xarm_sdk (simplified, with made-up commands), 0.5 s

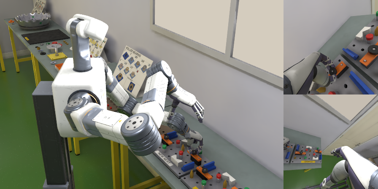R 460 -150 454, 0 0 -100, 100 0 0, 96, tips 15 -12 123, 21 106 124, 4 106 125, -13 107 122, -28 104 102. L 568 165 63, 1 1 -100, -95 -30 -2, 20, tips 16 -27 124, 24 -62 126, 6 -62 125, -9 -40 58, -21 -40 53. Base. Camera 295 -1302 1126, 0 90 -44, 100 0 -1
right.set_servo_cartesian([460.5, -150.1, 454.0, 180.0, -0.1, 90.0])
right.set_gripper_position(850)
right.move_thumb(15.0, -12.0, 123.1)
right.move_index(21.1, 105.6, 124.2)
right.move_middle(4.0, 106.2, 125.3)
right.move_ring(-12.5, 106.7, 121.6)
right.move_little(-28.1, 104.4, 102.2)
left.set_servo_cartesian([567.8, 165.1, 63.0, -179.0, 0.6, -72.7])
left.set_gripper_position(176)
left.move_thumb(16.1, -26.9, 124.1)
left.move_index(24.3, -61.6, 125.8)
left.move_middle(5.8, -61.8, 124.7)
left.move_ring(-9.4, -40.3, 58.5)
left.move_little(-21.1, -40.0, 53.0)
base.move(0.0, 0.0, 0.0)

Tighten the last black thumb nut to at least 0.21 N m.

right.set_servo_cartesian([460.5, -150.0, 454.0, 180.0, 0.0, 89.9])
right.move_thumb(14.9, -11.9, 123.1)
left.set_servo_cartesian([566.1, 165.7, 61.9, -179.1, -0.2, -132.2])
left.set_gripper_position(45)
left.move_thumb(15.5, -39.4, 121.2)
left.move_index(22.9, -53.5, 123.6)
left.move_middle(5.8, -56.6, 122.6)
left.move_ring(-10.4, -41.8, 56.7)
left.move_little(-21.2, -41.4, 51.4)
base.move(-0.1, 0.2, 0.0)
